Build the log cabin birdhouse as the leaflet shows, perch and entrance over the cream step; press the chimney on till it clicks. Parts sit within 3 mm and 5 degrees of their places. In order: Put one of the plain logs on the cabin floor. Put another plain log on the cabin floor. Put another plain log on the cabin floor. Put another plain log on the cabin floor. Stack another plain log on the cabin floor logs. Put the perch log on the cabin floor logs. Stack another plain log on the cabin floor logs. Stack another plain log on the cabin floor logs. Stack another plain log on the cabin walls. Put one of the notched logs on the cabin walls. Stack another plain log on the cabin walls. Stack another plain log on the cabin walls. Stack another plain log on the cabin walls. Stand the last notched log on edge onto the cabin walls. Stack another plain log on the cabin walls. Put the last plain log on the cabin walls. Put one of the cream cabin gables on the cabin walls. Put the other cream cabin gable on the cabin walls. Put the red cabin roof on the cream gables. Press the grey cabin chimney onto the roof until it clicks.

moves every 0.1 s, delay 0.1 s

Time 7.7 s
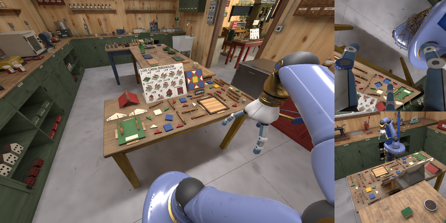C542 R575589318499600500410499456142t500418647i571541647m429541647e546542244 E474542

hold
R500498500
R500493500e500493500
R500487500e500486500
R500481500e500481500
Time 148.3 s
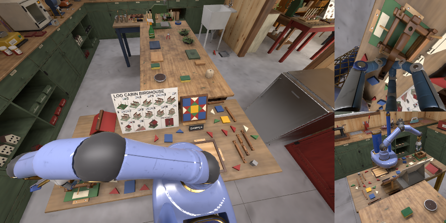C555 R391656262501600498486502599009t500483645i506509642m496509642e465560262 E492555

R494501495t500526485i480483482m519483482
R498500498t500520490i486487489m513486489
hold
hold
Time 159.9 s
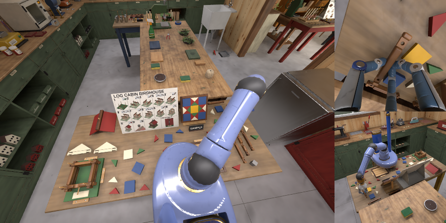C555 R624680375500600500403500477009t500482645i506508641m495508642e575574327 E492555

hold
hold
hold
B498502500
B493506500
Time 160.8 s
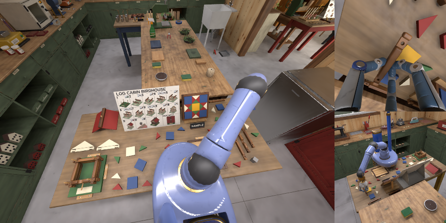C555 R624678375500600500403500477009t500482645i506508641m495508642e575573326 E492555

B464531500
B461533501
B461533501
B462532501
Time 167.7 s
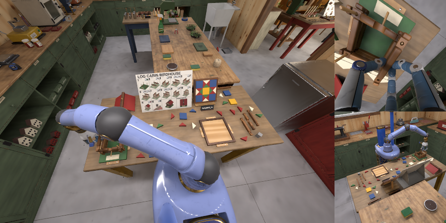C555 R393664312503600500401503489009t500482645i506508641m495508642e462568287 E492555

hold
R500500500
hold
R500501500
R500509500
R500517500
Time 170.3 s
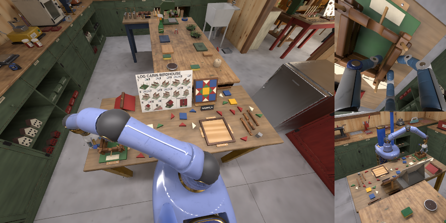C555 R393673312503600500401503489039t500472647i523514646m477514647e460572288 E492555

hold
R499499500i501500500
R499497500
R500486500
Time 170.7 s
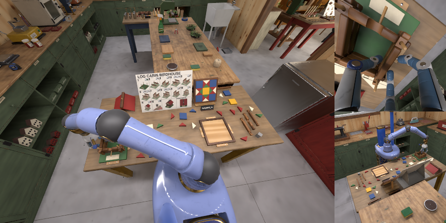C555 R393672312503600500401503489040t500472647i524514646m476514647e459572288 E492555

R500473500
R501460500
R505455502
R525467508e521470496
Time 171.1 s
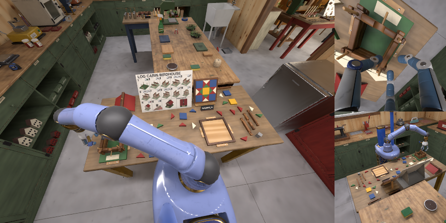C555 R393659312502600501401502489040t500472647i524514646m476514647e462568287 E492555

R546485516
R557496520
R560501521
R561503520
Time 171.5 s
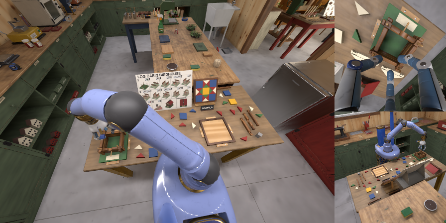C555 R412653319502600500401502489040t500472647i524514646m476514647e474553287 E492555

R562503520
R562504521
R561505521
R560506521500499499500
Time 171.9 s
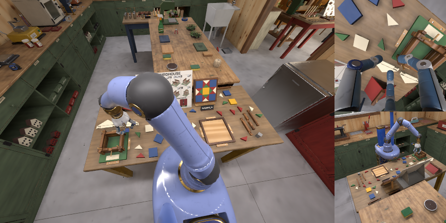C555 R436654327501600501401501489040t500472647i524514646m476514647e489543290 E492555

R560506521
R561506521e522491504
R561507521e521493504
R560507521e521495507
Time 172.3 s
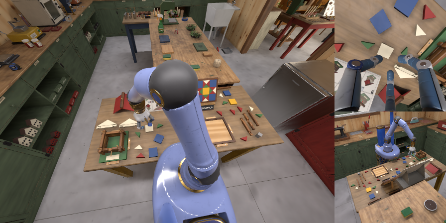C555 R465658337501600500401501488040t500472647i524514646m476514647e500538292 E492555

R560506521e521496509
R561506521e520497509
R561506521500500500500e519499511
R561506521
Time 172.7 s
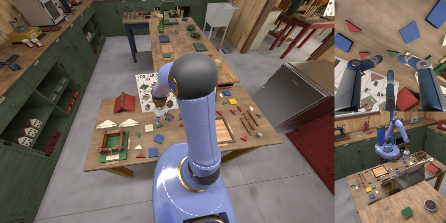C555 R492660346501600500401501488040t500472647i524514646m476514647e510536296 E492555

R561506520
R561506519500499499500
R561506519
R562506518
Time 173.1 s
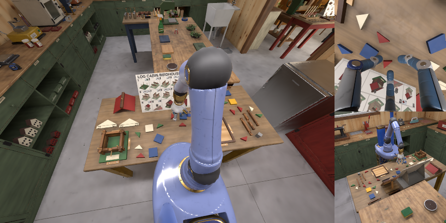C555 R518663354500600500401500487040t500472647i524514646m476514647e519537302 E492555

R562506516
R562506513
R564507509
R564507503e525509512
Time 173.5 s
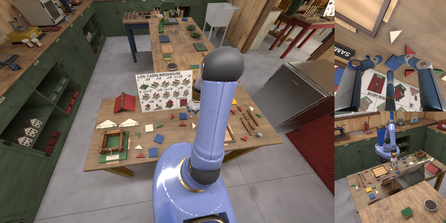C555 R545666361500600500401500487040t500472647i524514646m476514647e530540310 E492555

R563506498
R562506494
R563506490
R563506488500499500500
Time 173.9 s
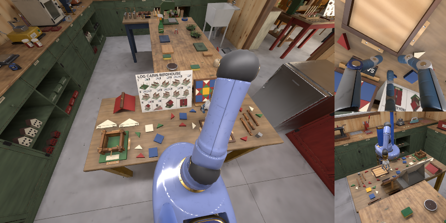C555 R573669360500600500401500487040t500472647i524514646m476514647e543544314 E492555

R562506486
R562506484
R562506484e531513500
R561506484
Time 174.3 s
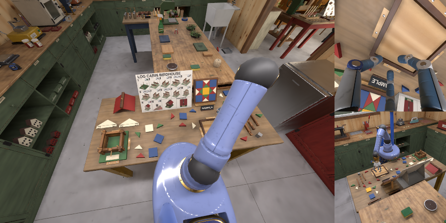C555 R600671353499600500401499486040t500472647i524514646m476514647e558549314 E492555

R558506485
R549504487
R536503490
R518502495
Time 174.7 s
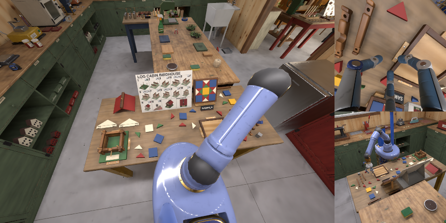C555 R621674348499600500401499486040t500472647i524514646m476514647e572556314 E492555

hold
R500499500
hold
hold
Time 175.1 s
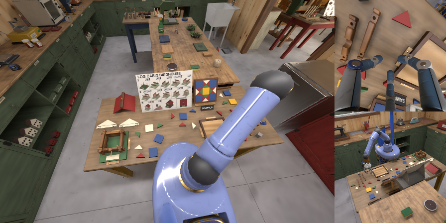C555 R626674347500600500401500486040t500472647i524514646m476514647e575558313 E492555

B499493500
B499482500
B499471499
B499466499
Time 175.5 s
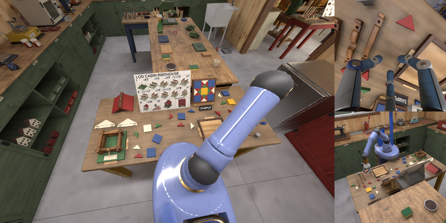C555 R626674347500600500401500486040t500472647i524514646m476514647e573558313 E492555

B499468500
B499475500
B499486499
hold
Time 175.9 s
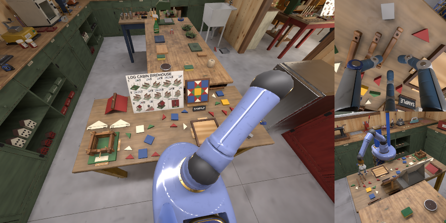C555 R625674347500600500401500486040t500472647i524514646m476514647e573558313 E492555

hold
hold
hold
hold
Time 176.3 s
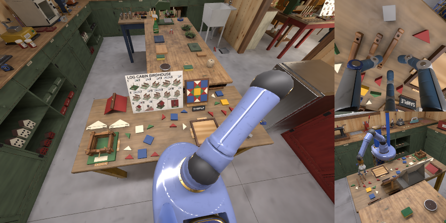C555 R626674347500600500401500486040t500472647i524514646m476514647e575558313 E492555

hold
hold
R501510498
R502521497500499500500
